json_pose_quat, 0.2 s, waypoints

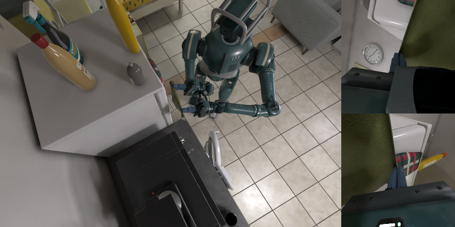R 405 -222 426, 34 -85 40, -15 37 92, 2. L 524 -138 428, 45 -83 33, 16 -30 -94, 2. Camera 786 -69 1215, -27 -16 -95, -29 95 -7
{"right": {"position": [0.405, -0.222, 0.426], "rotation": [0.820, 0.540, 0.101, 0.160], "gripper": 0.002}, "left": {"position": [0.524, -0.138, 0.428], "rotation": [0.202, -0.145, 0.558, -0.792], "gripper": 0.002}}

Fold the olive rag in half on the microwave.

{"right": {"position": [0.447, -0.197, 0.444], "rotation": [0.793, 0.562, 0.134, 0.194], "gripper": 0.000}, "left": {"position": [0.565, -0.111, 0.446], "rotation": [0.225, -0.167, 0.566, -0.776], "gripper": 0.000}}
